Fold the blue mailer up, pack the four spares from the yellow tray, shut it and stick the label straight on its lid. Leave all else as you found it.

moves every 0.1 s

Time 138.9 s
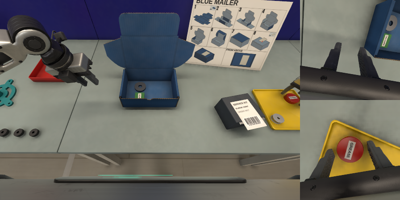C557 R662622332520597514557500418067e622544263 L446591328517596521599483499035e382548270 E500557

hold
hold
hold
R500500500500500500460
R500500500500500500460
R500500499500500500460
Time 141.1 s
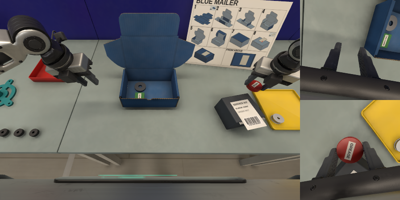C557 R601600333511597522590499456050e626536257 L446591328517596521599483499035e382548270 E500557

R441493500500485501500
R441493501500486500500
R441493503500486500500e484511531
R441494503500486500500e481510533
R441495501500486500500e478511533
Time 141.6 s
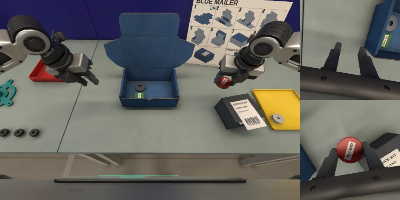C557 R568596334505597524598499482050e619543271 L446591328517596521599483499035e382548270 E500557

R441496501500487500500e474512534
R441497503500488501500e469511535
R443499507500491501500e465510535
R445502512
R446504515500499500500
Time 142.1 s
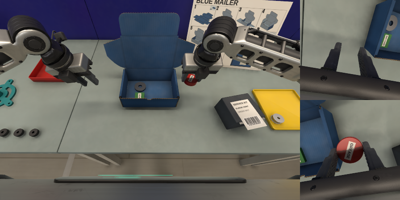C557 R537595337500597524600500500050e600549291 L446591328517596521599483499035e382548270 E500557

R446505517
R450513518
R458527520
R471537519
R484540514e479513501
